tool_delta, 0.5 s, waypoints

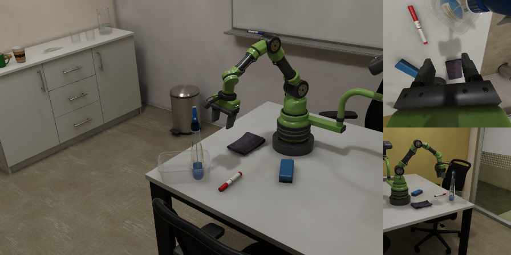R 75 737 1472, -18 98 4, -74 -16 65, 58. Camera 960, -3 46 89, 100 6 0

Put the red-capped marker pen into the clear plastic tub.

R497441596507532498492
